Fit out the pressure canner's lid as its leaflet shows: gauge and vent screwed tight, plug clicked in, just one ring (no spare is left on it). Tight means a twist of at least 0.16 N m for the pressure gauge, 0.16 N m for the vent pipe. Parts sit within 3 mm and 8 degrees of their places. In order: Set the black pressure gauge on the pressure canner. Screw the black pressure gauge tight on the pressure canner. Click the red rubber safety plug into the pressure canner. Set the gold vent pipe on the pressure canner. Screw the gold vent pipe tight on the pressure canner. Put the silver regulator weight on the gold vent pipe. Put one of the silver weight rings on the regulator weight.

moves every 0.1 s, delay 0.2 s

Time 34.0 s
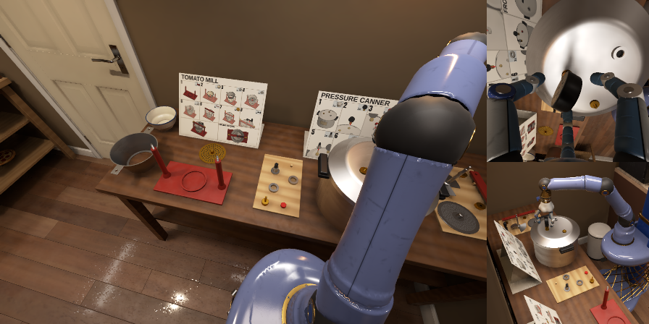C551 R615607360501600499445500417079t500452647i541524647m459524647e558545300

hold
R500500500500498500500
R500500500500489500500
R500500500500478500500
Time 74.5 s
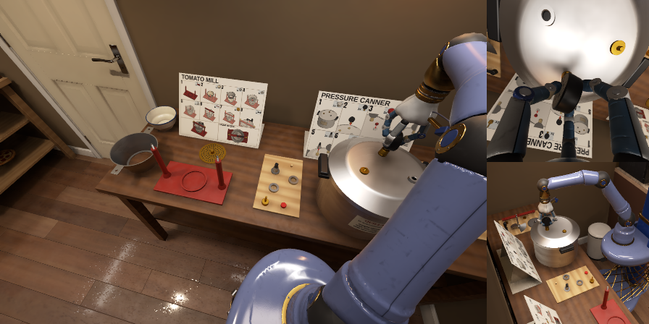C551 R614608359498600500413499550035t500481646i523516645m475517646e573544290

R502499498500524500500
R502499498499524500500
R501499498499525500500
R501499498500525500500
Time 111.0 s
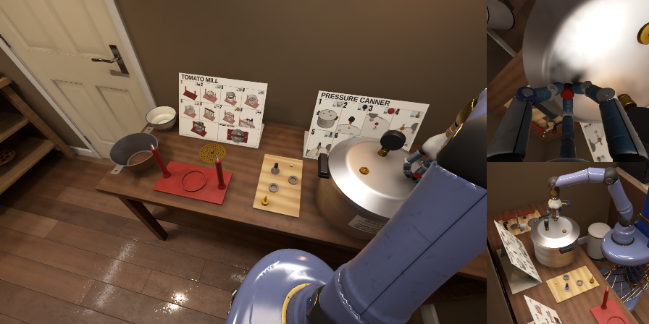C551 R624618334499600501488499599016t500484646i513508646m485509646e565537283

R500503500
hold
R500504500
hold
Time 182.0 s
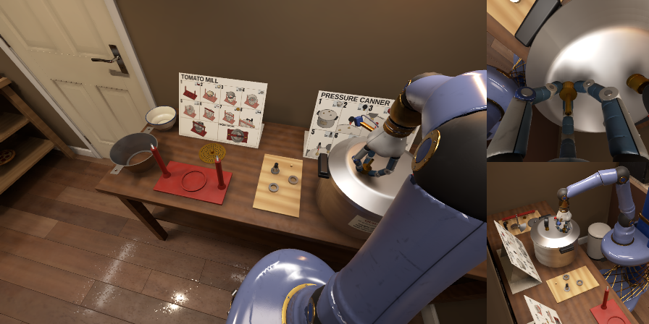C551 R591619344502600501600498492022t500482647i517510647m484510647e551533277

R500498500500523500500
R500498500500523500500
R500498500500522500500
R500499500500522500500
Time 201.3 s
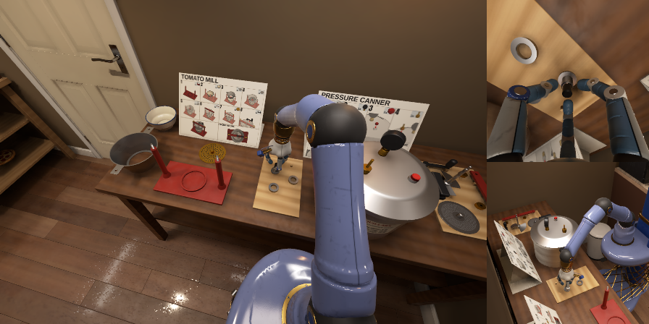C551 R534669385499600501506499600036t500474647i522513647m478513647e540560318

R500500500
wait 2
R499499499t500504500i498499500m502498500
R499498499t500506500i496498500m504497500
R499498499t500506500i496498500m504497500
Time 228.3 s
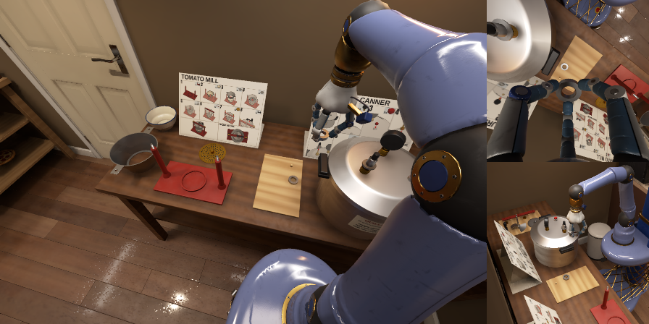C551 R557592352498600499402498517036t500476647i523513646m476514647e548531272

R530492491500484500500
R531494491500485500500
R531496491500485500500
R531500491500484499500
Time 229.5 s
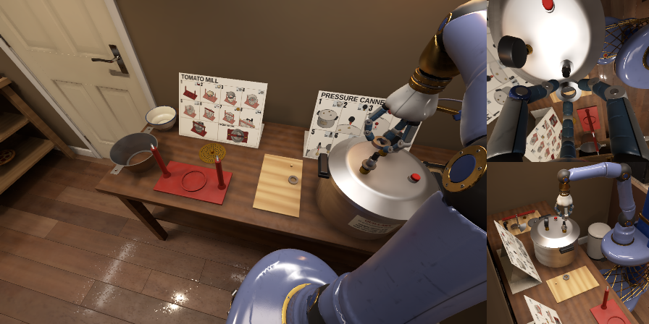C551 R592592342499600499415499448036t500476647i523513646m476514647e554532271

R502508500500497499500
R501505501500499499500
R500503500
R500501500
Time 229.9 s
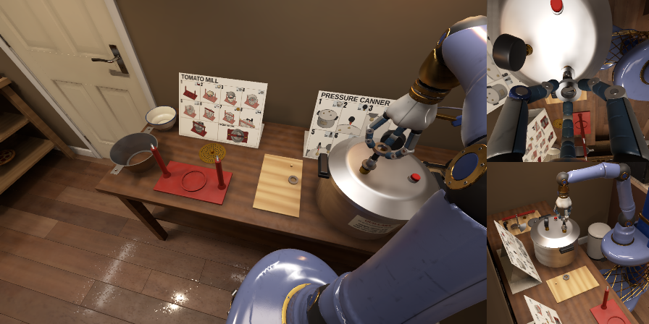C551 R594597342500600498419499441036t500476647i523513646m476514647e555532271

hold
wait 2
R500500500i494497498m508494497
R500502500500500501500
R500503500
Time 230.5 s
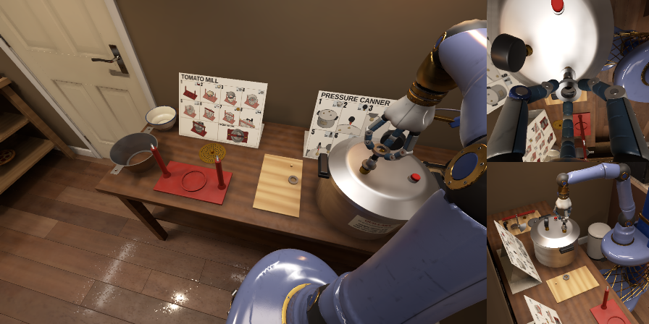C551 R594597342500600498419499441036t500476647i523513646m476514647e555532271

R500503501
R500503500
R500504500
R500505500501500501500
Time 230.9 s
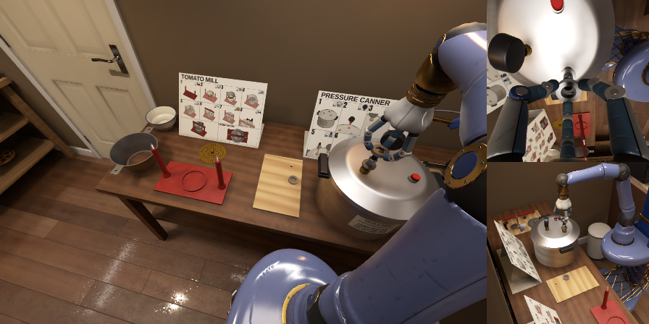C551 R594599342499600498419498441036t500476647i523514646m476513647e555532271

R499505500
R500505500500500500500
R500506500
R500506500
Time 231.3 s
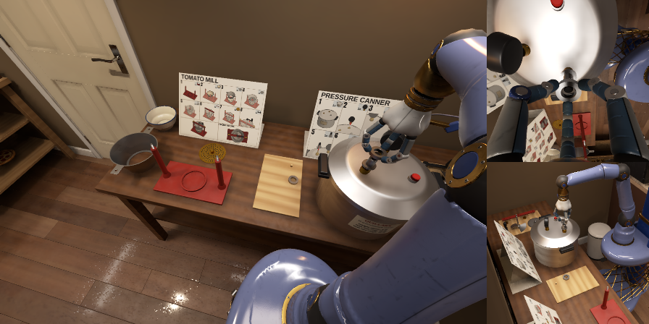C551 R594601342498600499419498441036t500476647i523514646m476513647e555532271

R500505500
R499504500
R499503500i495496498m508495497
R500502500
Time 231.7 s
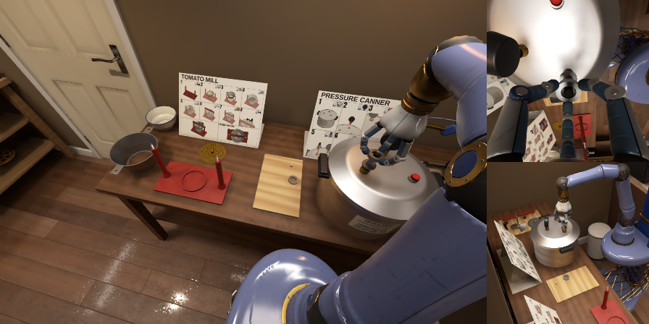C551 R594604343499600499419498441036t500476647i523514646m476513647e555532271

R500503500
R500503500
R500503500
R500503500
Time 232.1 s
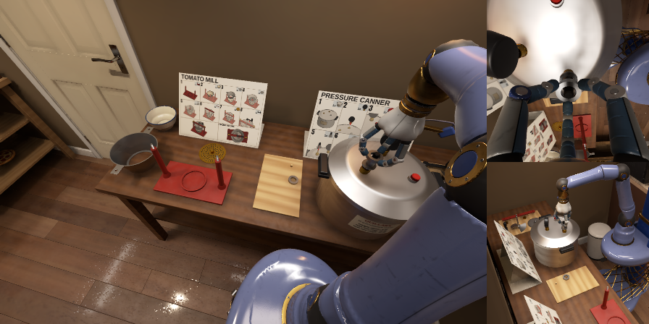C551 R594605343499600499419498441036t500476647i523513646m476514647e555532272

R500503500
R500503500
R500503500
R500503500
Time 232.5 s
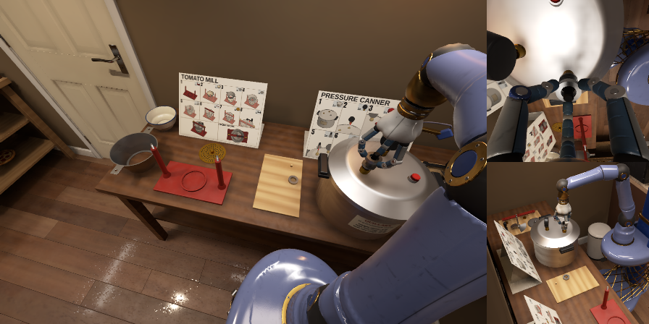C551 R594606343499600499419498441036t500475647i523513647m476514647e555532272

R500504500
R501504500
R501504499
R500504499
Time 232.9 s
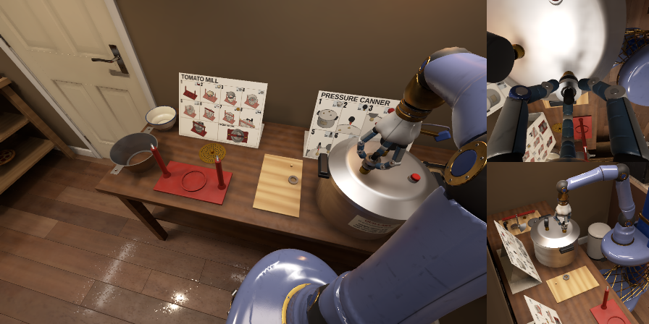C551 R594608343499600499419498441036t500475647i523513647m476514647e556532272

R500503500
R500503500
R500503500
hold
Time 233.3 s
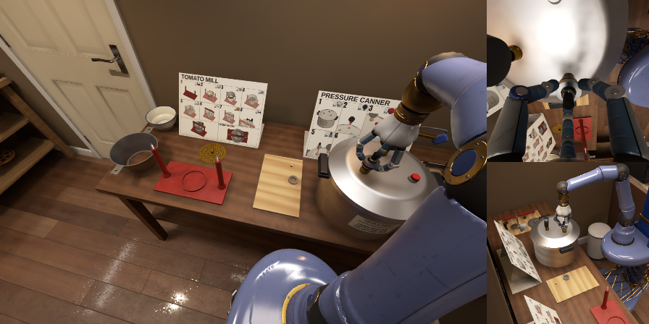C551 R594610343499600499419498441036t500475647i523513647m476514647e556532272

R499501500
hold
R500501500
hold
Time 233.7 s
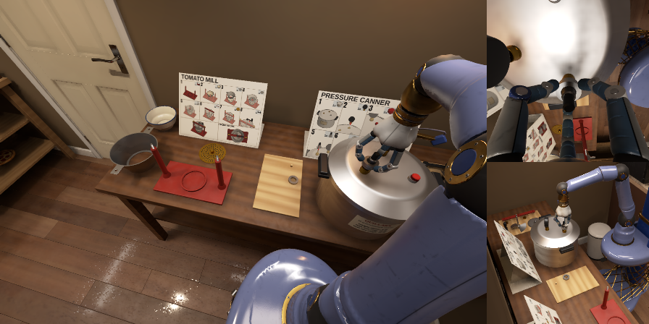C551 R594611343499600499419498441036t500475647i523513647m476514647e556532272

R501501500
R500502500
hold
R500500500
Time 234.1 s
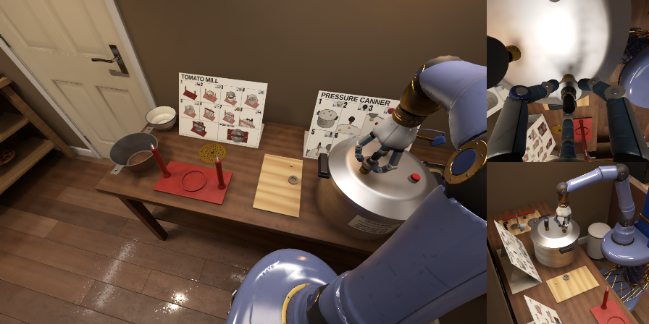C551 R594611343499600499419498441036t500476647i523513646m476514647e556532272

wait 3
R500500500
hold
Rt500505498i495498498m506495497
Rt500502499i498499499m503498499
Rt500499500i501500500m500501500
Ri501500500m499501500
Rt500498500i501501500m498501500
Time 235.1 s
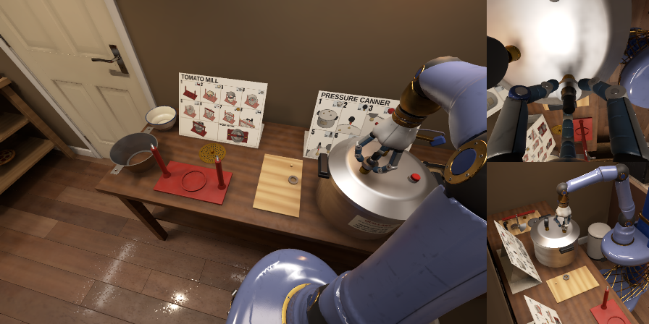C551 R594612343499600499419498441038t500475647i524514646m476514647e556532272

Rt500498500i502501500m498501500
Rt500496500i503502500m497502500
Rt500490500i508505500m493504500
Rt500486500i512507500m489506500
Rt500486500i512507500m489506500
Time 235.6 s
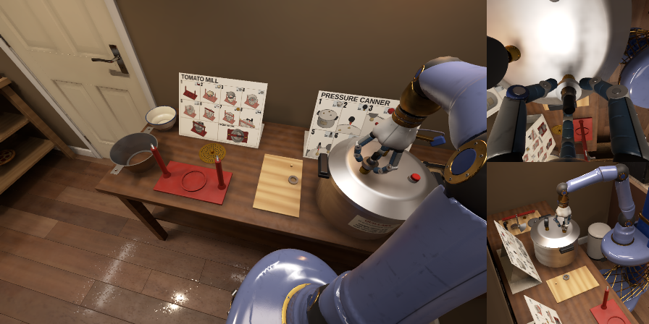C551 R594612343499600499419498441045t500471647i527515647m473516647e556532272

Ri507504500
hold
hold
hold
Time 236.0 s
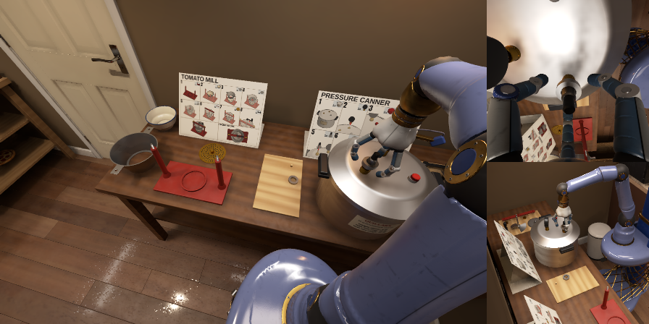C551 R594612343499600499419498441073t500455647i539522647m462522647e556532272

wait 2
R500496500
R501491500
R501484500
R500478500
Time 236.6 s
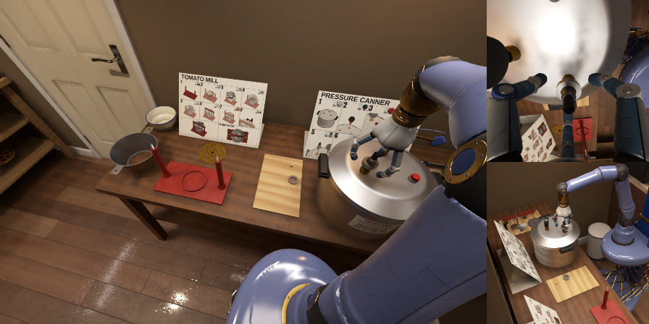C551 R594610343499600499419498441074t500455647i539522647m461523647e556532272

R499473500
R499470501
R499468500
R498468497
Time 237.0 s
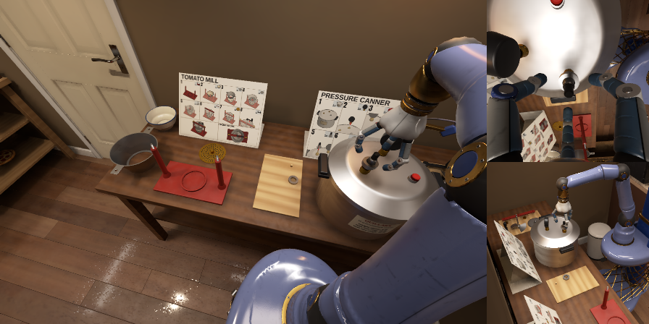C551 R594600343499600499419498441074t500455647i539522647m461523647e555532271

R497470493
R496471490
R493473486
R490476483
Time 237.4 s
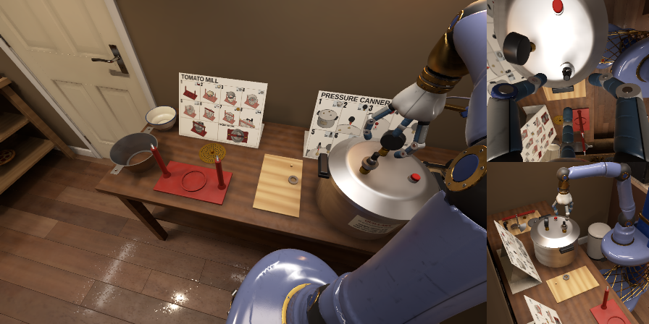C551 R593586341499600499419498441074t500455647i539522647m461523647e553531269

R489481482
R489487484
R492491487
R495495491
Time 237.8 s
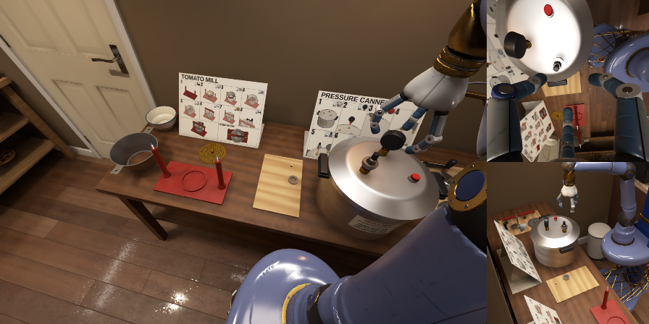C551 R589577334499600499419499441074t500455647i539522647m461523647e549530263

R498498496
hold
hold
hold
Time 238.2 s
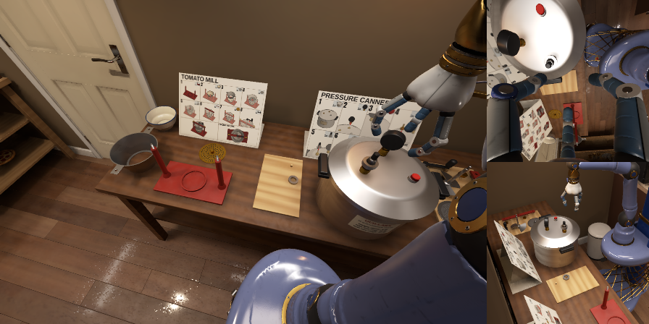C551 R587575330499600499419498441074t500455647i539522647m461523647e548529261

hold
hold
hold
hold
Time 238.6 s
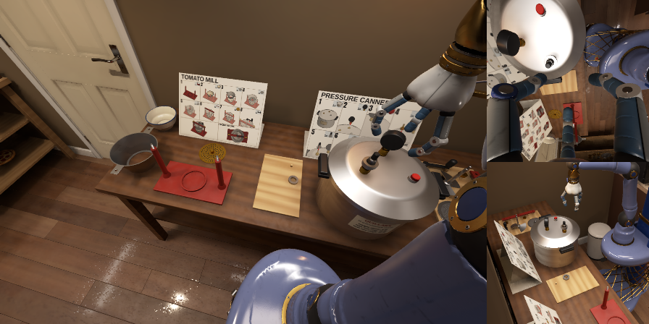C551 R587575330499600499419498441074t500455647i539522647m461523647e548529261

hold
hold
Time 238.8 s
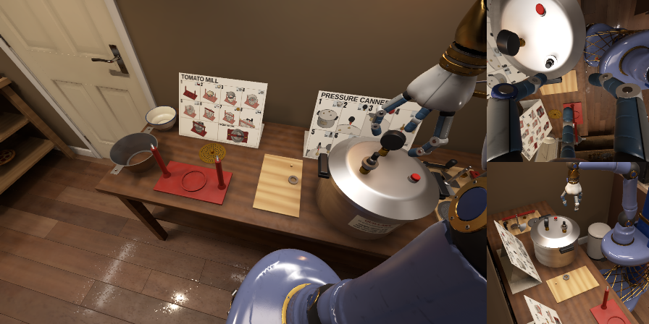C551 R587575330499600499419498441074t500455647i539522647m461523647e548529261

hold
hold
hold
hold
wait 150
done
